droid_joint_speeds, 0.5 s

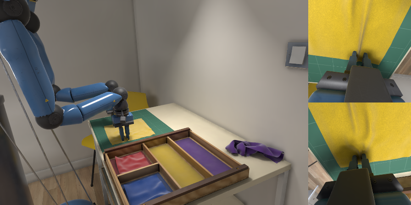R joints -21 1 96 0 -97 -66, 420 -82 806, 0 0 -100, 100 -5 0, 16. L joints -15 1 96 0 -97 -77, 429 123 806, 0 0 -100, -100 4 0, 20. Torso joints 724. Base. Camera 195 -1021 1286, 37 88 -31, 91 -41 -7

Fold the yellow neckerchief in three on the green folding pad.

[0.00, 0.00, 0.01, -0.01, 0.00, 0.00, 0.89, 0.00, 0.01, -0.02, 0.01, 0.00, 0.00, 0.89, 0.000, 0.000, 0.000, 0.000]
